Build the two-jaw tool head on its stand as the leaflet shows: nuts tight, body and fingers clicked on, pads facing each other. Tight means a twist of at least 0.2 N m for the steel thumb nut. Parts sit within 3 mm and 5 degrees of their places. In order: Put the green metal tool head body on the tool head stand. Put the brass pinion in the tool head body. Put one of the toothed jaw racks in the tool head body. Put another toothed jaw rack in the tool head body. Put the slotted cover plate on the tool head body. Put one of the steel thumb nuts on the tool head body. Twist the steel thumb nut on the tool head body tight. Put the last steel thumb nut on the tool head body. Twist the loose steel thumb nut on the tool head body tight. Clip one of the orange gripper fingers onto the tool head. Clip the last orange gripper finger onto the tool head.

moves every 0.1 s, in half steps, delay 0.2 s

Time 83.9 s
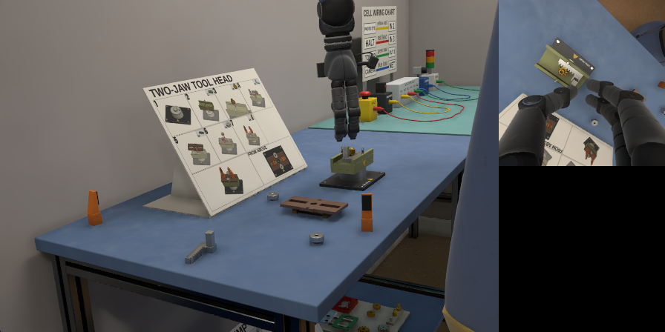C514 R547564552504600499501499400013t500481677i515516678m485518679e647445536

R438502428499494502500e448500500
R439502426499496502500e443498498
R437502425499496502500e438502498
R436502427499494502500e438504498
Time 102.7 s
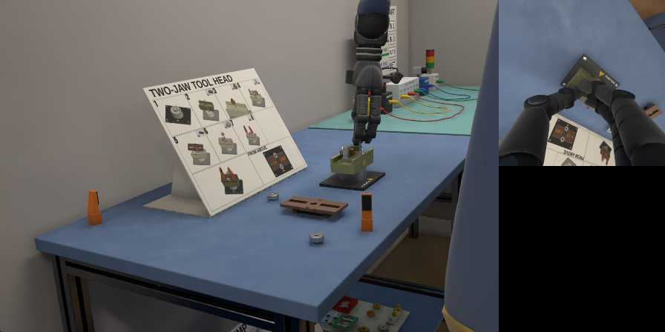C514 R562573574488599494504495400000t500489676i515503675m485514678e670458538

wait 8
R502496496
hold
hold
hold
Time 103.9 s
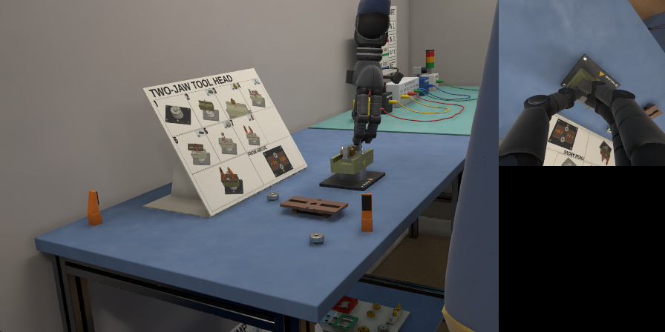C514 R562573574488599494504495400000t500489676i515503675m485514678e671458538

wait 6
R499498497
hold
hold
R497496496
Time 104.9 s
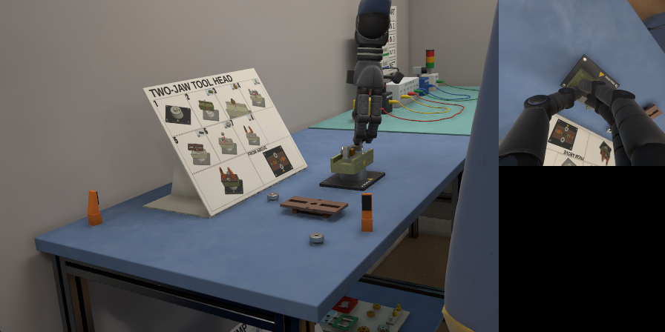C514 R562573574488599494504495400000t500489676i515503675m485514678e671458538

hold
R497498496
R499498497
R499500497
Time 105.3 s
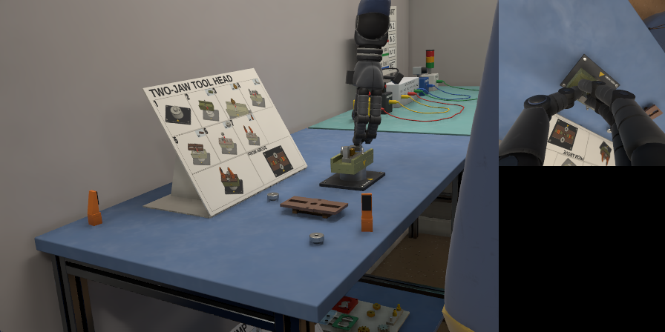C514 R562573574488599494504495400000t500489676i515503675m485514678e671458538

hold
R499500497
R499500497
R499500497
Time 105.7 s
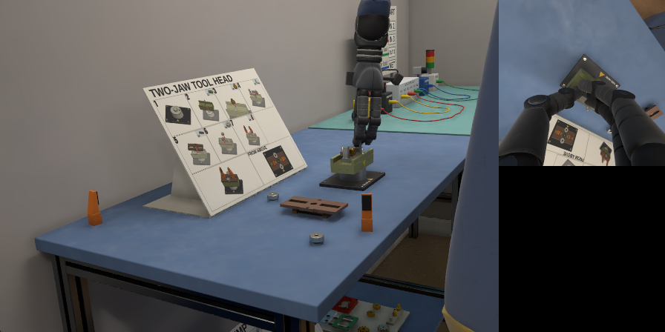C514 R562573574488599494504495400000t500489676i515503675m485514678e670459538

R499500497
R499500497
R499500497
R499500497
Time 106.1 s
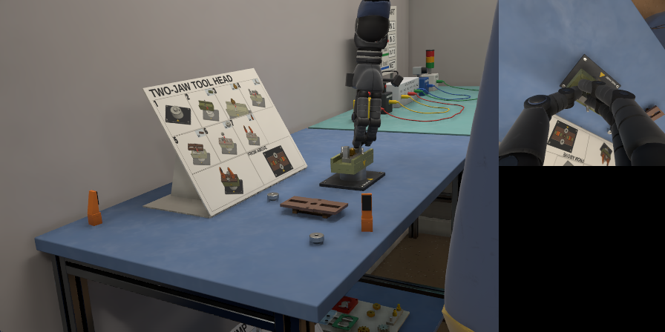C514 R562574574488599494504495400000t500489676i515503675m485514678e670459539

hold
R500498496
hold
hold
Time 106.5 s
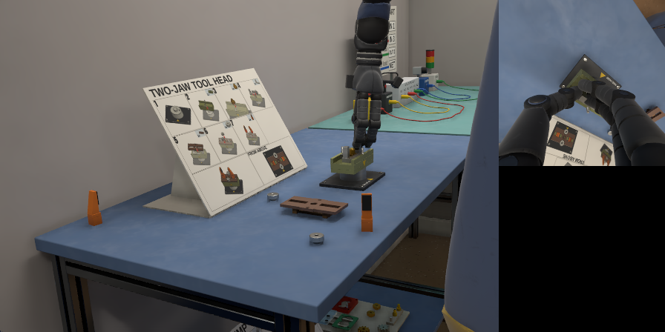C514 R562575574488599494504495400000t500489676i515503675m485514678e670459539

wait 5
R501498498
R500498500
hold
R500498500
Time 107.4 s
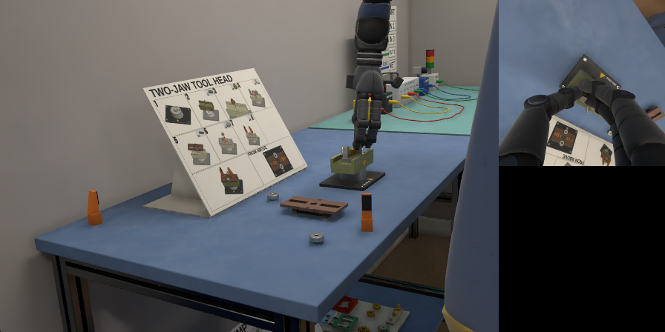C514 R562575574488599494504495400000t500489676i515503675m485514678e670460539

hold
hold
hold
R499498497501500498500t500504499i500499500m500491497
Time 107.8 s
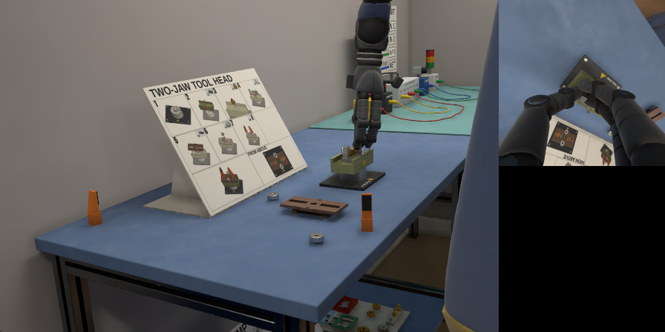C514 R562575574488599494504495400000t500489676i515503675m485514678e670460539

Rt500499500i500499500m500499500
Rt500498500i500502500m500502500
Rt500497500i500503500m500503500
Rt500496500i500505500m500503500
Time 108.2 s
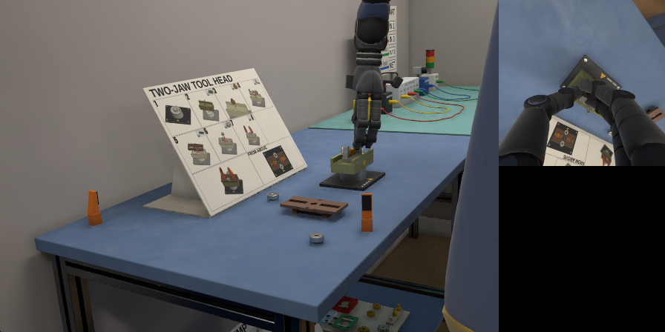C514 R562575574489599495504495400000t500489676i515503675m485515678e670459539

Rm500503500
hold
Rt500498500i500505501m500501500
Ri500507502m500498500
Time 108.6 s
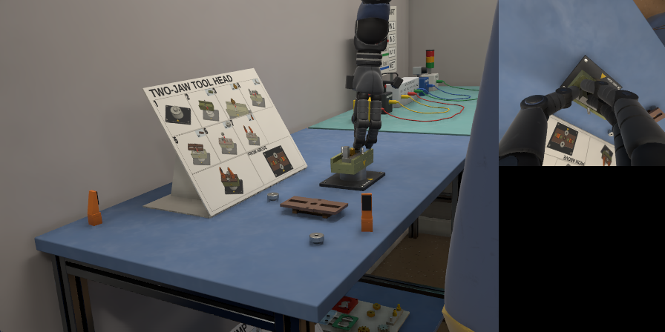C514 R562576574489599495504495400005t500485676i515507675m485518678e670460539

Rt500498500i500507502
Ri500506502
hold
hold
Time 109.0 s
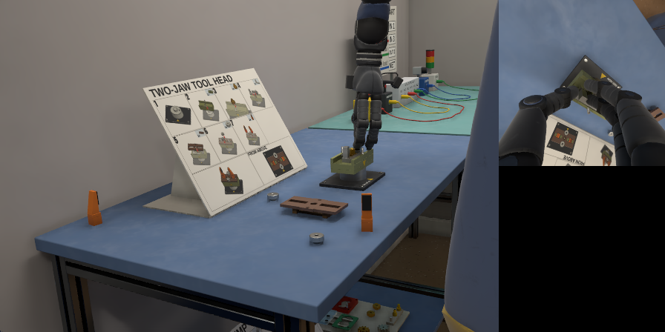C514 R562576574489599495504495400011t500483676i515514677m485518678e670459539

R499492497i500502501
R499486497i500502501
R499480497
R501476498
R501474498
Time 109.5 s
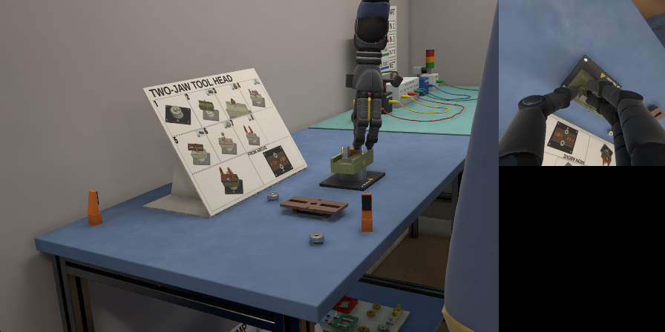C514 R562574574489599495504495400012t500482676i515516678m485518678e670459539

R499474497
R497480496t500499501
R497484496
hold
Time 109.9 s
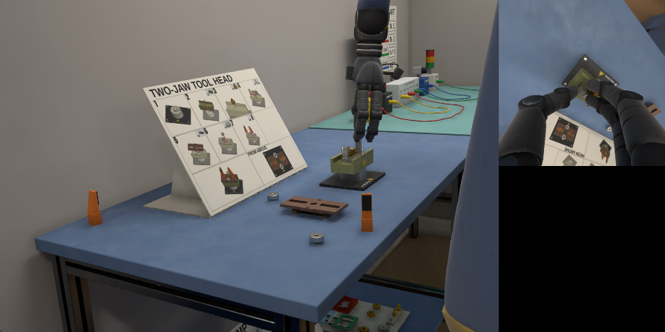C514 R562570574488599495504495400013t500482676i515517678m485517678e671457538

hold
hold
R493490487502504496500t500492500i500508500m500508500
R486482475503506490500t500484500i500517500m500516500e467478499
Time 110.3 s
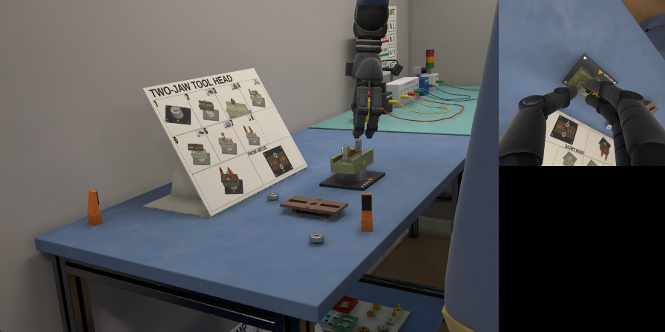C514 R562568574489599495504495400014t500481677i515517678m485517678e670456538

R476476463505508485500t500477500i500523500m500523500
R469476451507512481500t500474500i500526500m500526500
R464484439506518488500i500520500m500520500
R459494432503522495500t500488499
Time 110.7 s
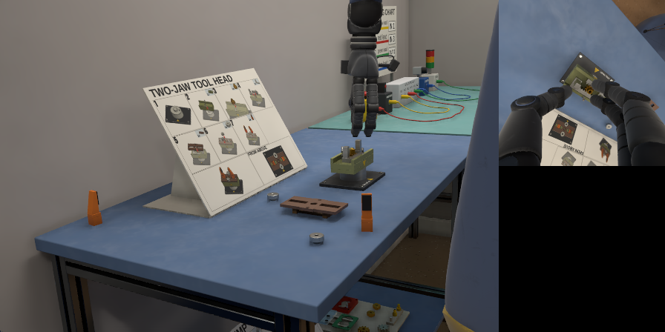C514 R560566571493600496500496400033t500471677i515526678m485527678e664452537

R459500427499524497500e468500506
R454502423498524499500e463500506
R454504423500524500500e463504506
R454506423499524502500e463506506
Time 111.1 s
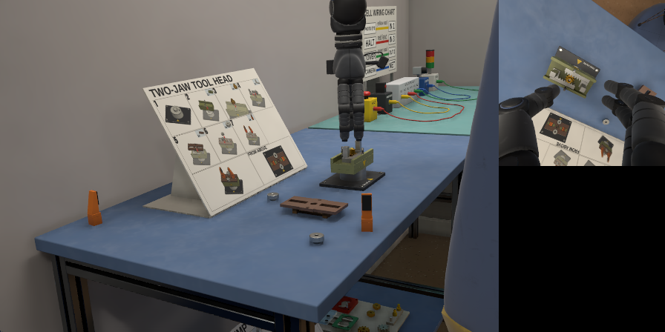C514 R553564558500600500486500401078t500449677i515549678m485549679e655449537

R455504425497522501500
R456502424497522501500
R454504423500524500500
R455506425500524500500
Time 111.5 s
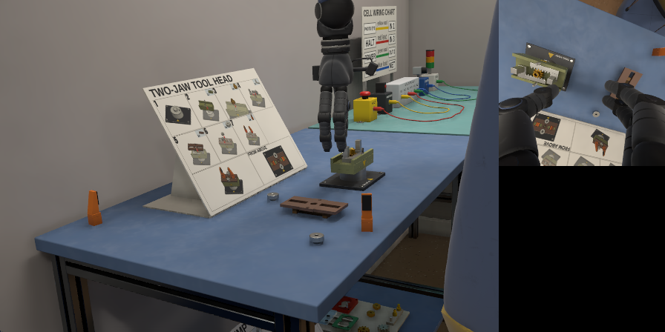C514 R542565540500600500466500406080t500448676i515550678m485550679e646449538

R457514426500522500500e451510504
R460522433499518502500e453512503
R468534443497514501500
R474542455497510501500
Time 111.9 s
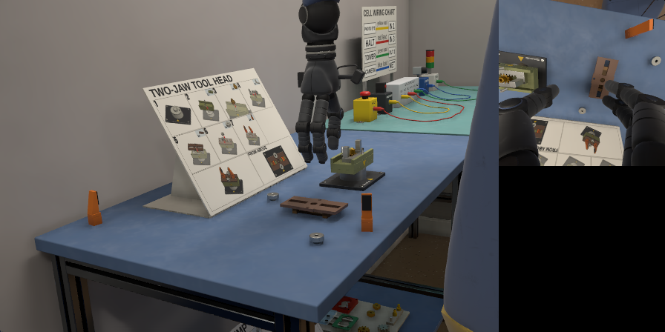C514 R533567526500600501452501412080t500448676i515550678m485550679e634450539

R481538468500506500500
R487528478
R494512486499502502500
hold
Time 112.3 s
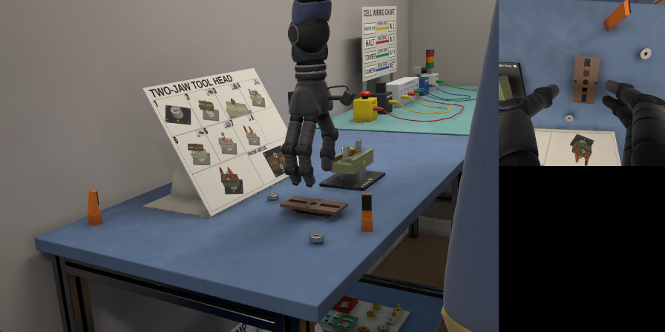C514 R527575515500600500443500418080t500448676i515550678m485550679e625454540

hold
R499498497
hold
hold
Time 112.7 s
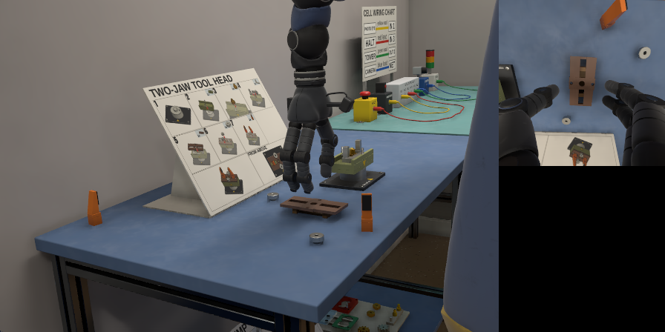C514 R526578513500600500442500418080t500448676i515550678m485550679e624456540

hold
R499504497t500504501i500497500m500497500
R499512497t500504500
R498520499
R496524498t500504499i500497499m500497499
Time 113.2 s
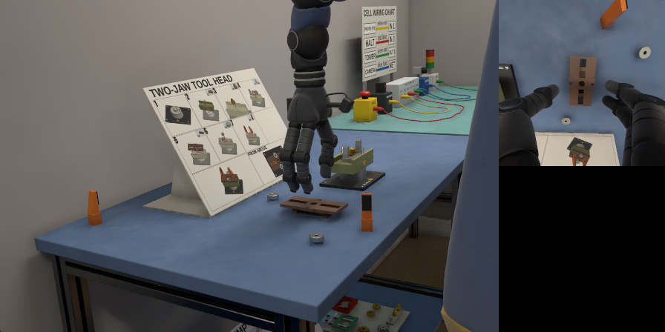C514 R526579513500600500442500418079t500448676i515550678m485550679e624456541

R497528496t500509499i500493499m500493499e491516504
R499532497t500500501i500499500m500499500
R499530497m500501500
R499528497
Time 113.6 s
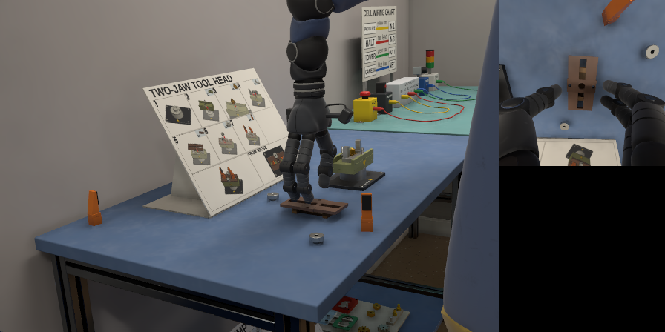C514 R525584513500600499442499418069t500454676i515545678m485545678e622460541

R499520497t500498500i500502500
R499514497
hold
R499500497
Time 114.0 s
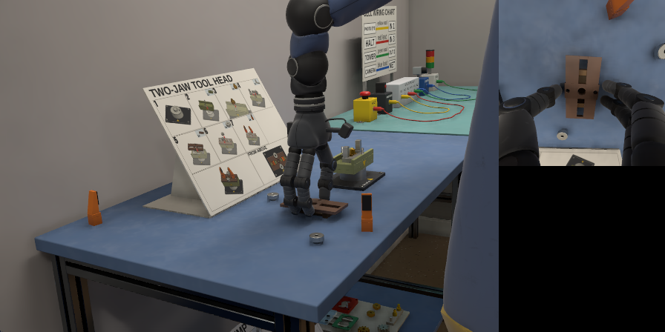C514 R525591513500600500442500418071t500452677i515546678m485546678e621464543

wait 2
Rt500509500i500492500m500492500
Rt500512500i500488500m500488500
Rt500512500i500488500m500488500
Rt500503500i500498500m500499500
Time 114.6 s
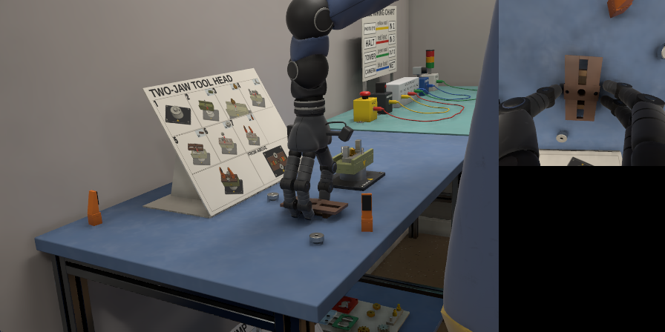C514 R525592513500600500442500418070t500453677i515546678m485545678e621464543

Rt500504498i500499499m500499499
Rt500508498i500496499m500496499
Rt500511497i500493498m500493498
Rt500510498m500492499
